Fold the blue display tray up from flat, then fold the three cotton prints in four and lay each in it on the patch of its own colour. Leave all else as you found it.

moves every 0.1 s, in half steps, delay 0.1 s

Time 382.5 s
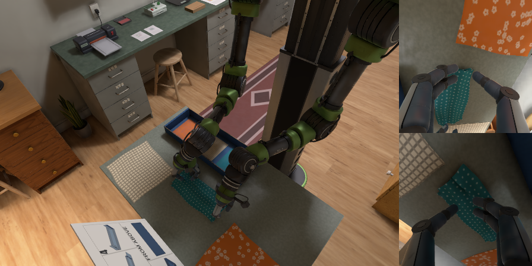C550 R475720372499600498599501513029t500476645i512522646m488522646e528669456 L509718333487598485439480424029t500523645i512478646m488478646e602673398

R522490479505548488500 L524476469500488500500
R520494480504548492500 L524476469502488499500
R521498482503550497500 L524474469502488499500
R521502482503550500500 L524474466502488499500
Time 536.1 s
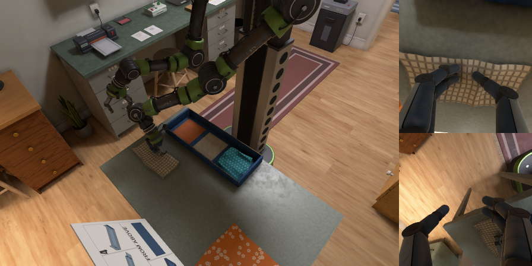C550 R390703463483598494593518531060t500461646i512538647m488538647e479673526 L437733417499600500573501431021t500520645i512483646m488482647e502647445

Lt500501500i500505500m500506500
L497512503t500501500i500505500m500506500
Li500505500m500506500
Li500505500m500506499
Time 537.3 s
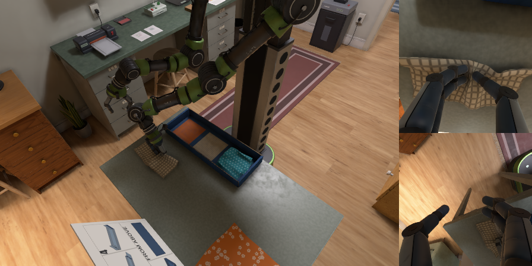C550 R390703463483598494593518531060t500461646i512538647m488538647e479673526 L437733417499600500573501431006t500521645i512497646m488498646e502647445

Lt500492498i500504498m500504498
Li500505498
Lm500504498
Lt500496499
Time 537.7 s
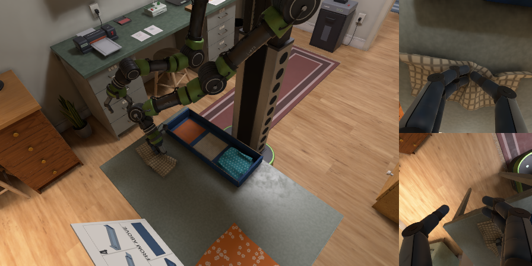C550 R390703462483598494593518531060t500461646i512538647m488538647e479673526 L437733417499600500573501431000t500516644i512499645m488501645e502647445

L495510504i500503499
hold
L495512504
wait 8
L495510504
hold
hold
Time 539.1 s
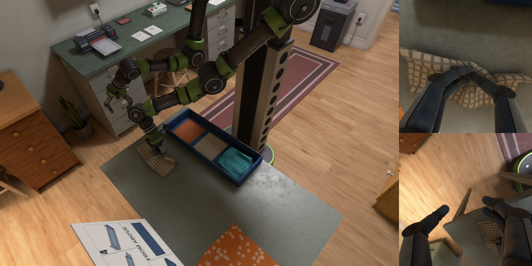C550 R390703463483598494593518531060t500461646i512538647m488538647e479673526 L437733417499600500573501431000t500516644i512500645m488501645e502647445

L497512503
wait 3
L497496503
L498488501504500502500
L498478501
L498472501505500503500i500503499m500503499
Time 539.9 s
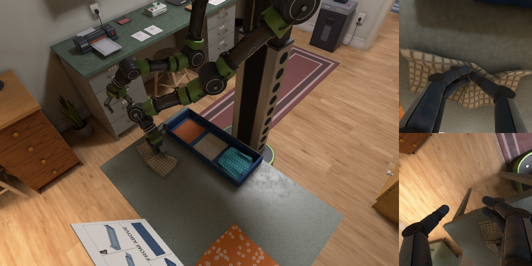C550 R390703463483598494593518531060t500461646i512538647m488538647e479673526 L437732417499600501573502431000t500515644i512500645m488501645e504649445

L497470500508500506500t500497499
L500470497512500511500
L499470496516500515500
L500470494518500519500
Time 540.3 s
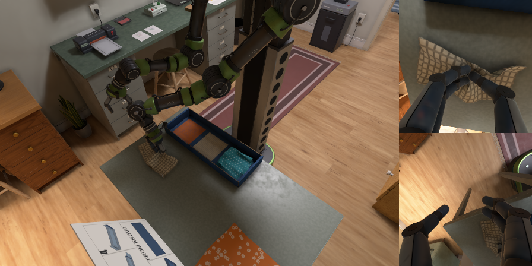C550 R390703463483598494593518531060t500461646i512538647m488538647e479673526 L438726416493600507572510432000t500515644i512501645m488501645e509654444

L499470493518500521500
L499470493519500523500
L499470496521500522500
L499470496521500522500
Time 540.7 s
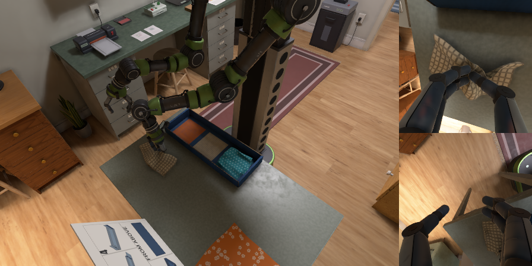C550 R390703462483598494593518531060t500461646i512538647m488538647e479673526 L437722415483597516571524433000t500515644i512501645m488501645e516659442

L499478498
L500488500508500509500
hold
hold
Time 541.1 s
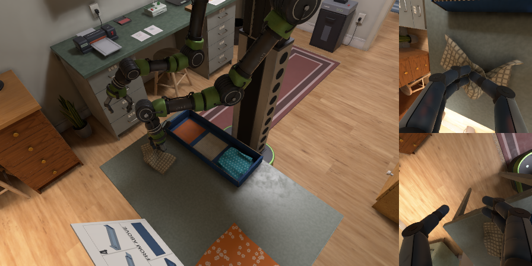C550 R390703463483598494593518531060t500461646i512538647m488538647e479673526 L437718415476594524568534435000t500515644i512501645m488501645e519661441

L498502501
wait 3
L500502500
hold
hold
R500498503 L500498503
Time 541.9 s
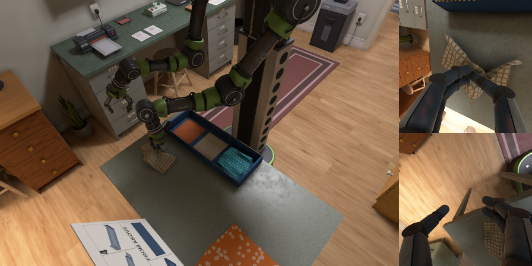C550 R390703463483598494593518531060t500461646i512538647m488538647e479673526 L438718414475594524568535435000t500515644i512501645m488501645e519661441

R500486503e500482487 L500486503e515492490
R498468501e500464487 L500470503e514472488
R497450503e500448487 L500450503e514456488
R498436504e498440486 L500436503e514450488
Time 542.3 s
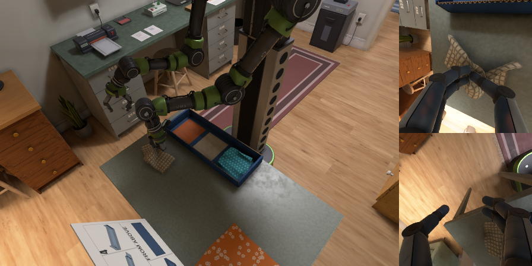C550 R390698462483598494593518531060t500461646i512538647m488538647e479669526 L438713414475594524568535435000t500515644i512501645m488501645e519657441

R500436506e500440487 L500434503e514448488
R498438504e500440487 L500438503t500496499e514448488
R500442503e500440487 L497442503e514448488
R498444501e500440487 L497444503e514448488
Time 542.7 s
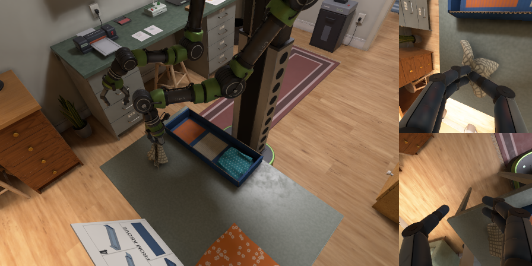C550 R390687463483598494593518531060t500461646i512538647m488538647e479660526 L438702415475594524568535435000t500514644i512501645m488501645e519647441

R500448503e501440489 L497448503m500504499e514448488
R500460503e502444490 L500460503i500503499e517452489
hold
L500492503
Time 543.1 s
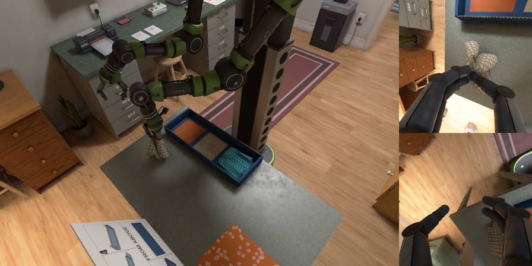C550 R390681462483598494593518531060t500461646i512538647m488538647e479651526 L438696415475594524568535435000t500514644i512501645m488501646e519639441

hold
hold
hold
hold
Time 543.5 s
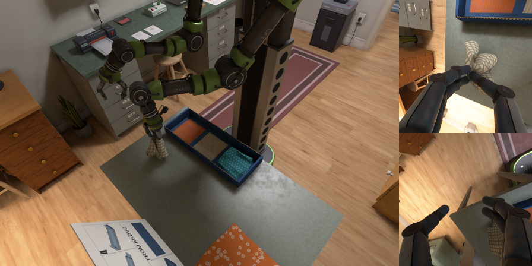C550 R390681462483598494593518531060t500461646i512538647m488538647e479651526 L438696415475594524568535435000t500515644i512501645m488501646e519638441

hold
hold
R498502504
R502506506t500492500i500508500m500509500
R506514508t500483500i500517500m500517500
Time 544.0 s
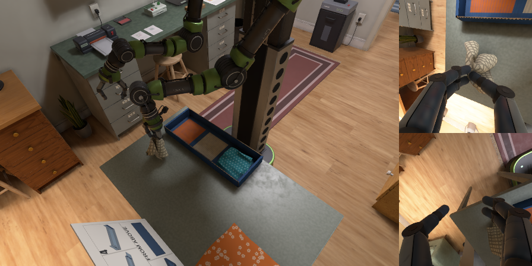C550 R390681462483598494593518531063t500459646i512540647m488539647e479651526 L438696415475594524568535435000t500515644i512501645m488501646e519638441

R513522510500498500500t500476500i500524500m500524500
R518526511500496500500t500474499i500522500m500522500
R520528512t500481500i500517500m500518500
R520528512502496499500t500488500i500512500m500513500
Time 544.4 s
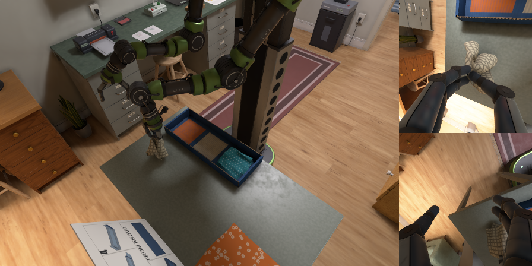C550 R392684463483598494593518532114t500433646i512564647m488563647e482652528 L438696415475594524568535435000t500515644i512501645m488501646e519638441

R520528512t500495500i500508500
R519528513500496500500m500503500
R519528513500496500500i500501500
R519528513499496498500
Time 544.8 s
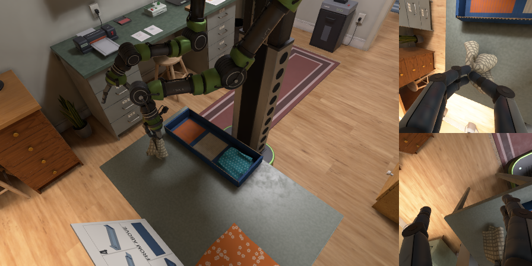C550 R395688465483598494592518534126t500425646i512575647m488574647e485652531 L438696415475594524568535435000t500515644i512501645m488501646e519638441

R520528512499496498500
R520528512499496498500
R520528512500496500500
R519530513500496500500
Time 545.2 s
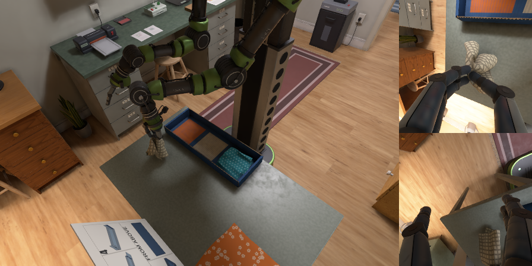C550 R399693466484598493592517536126t500425646i512574647m488574647e489653533 L438696415475594524568535435000t500515644i512501645m488501646e519638441

R518528511500496500500
R519530513
R520528512500496500500
R520528512500496500500
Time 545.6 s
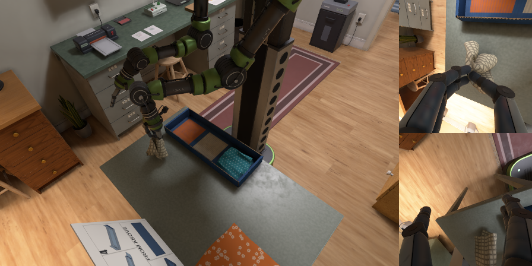C550 R402696467484598493591518538126t500425646i512574647m488574647e492653536 L438696415475594524568535435000t500515644i512501645m488501646e519638441

R516524510
hold
hold
hold
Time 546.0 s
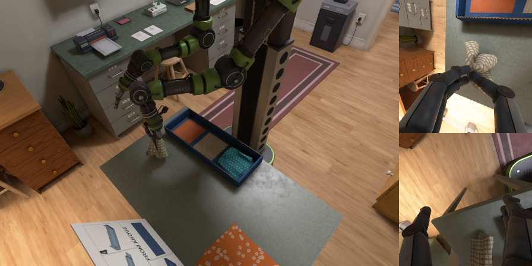C550 R404699468484598493590518539126t500425646i512574647m488574647e494654537 L438696415475594524568535435000t500515644i512501645m488501646e519638441

hold
R519504489491500492500t500504500i500496500m500496500 L503500497500508500500
R538504473483502486500t500512500i500488500m500488500 L508498494500516500500
R556504461476502481500 L511496488500522500500
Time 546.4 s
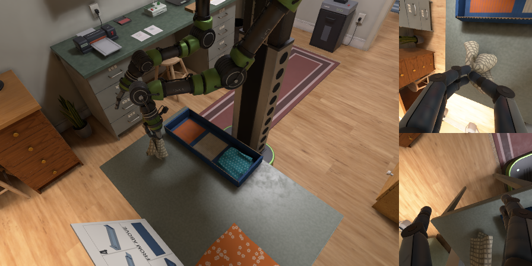C550 R408700465488598488591516537116t500433646i512566648m488565648e494654538 L438695414476594525565535432000t500515644i512501645m488501646e519638441

R562504455473504478500t500510499i500490499m500491499 L512496487500524500500
R563504454473504478500t500510499i500490499m500491499 L512496487500526500500
R563504454472504479500t500511499i500490499m500490499 L512496487500526500500
R563504454471504478500t500512500i500489500m500489500 L512496487500526500500
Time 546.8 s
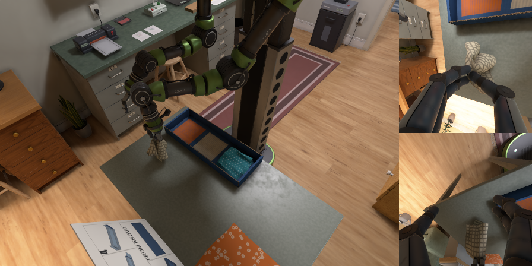C550 R418700457498596474594511533091t500446645i512553646m488554646e497654539 L441694411480594529555535424000t500515644i512501645m488501646e520639440

R563504454471504478500t500512500i500488500m500488500 L512496487499526498500
R563504454471504478500t500513500i500487500m500488500 L512496487499526498500
R561504454471504478500t500512500i500488500m500488500 L512496487500526500500
R562506455471504478500t500502500i500499500m500499500 L512496487500526500500
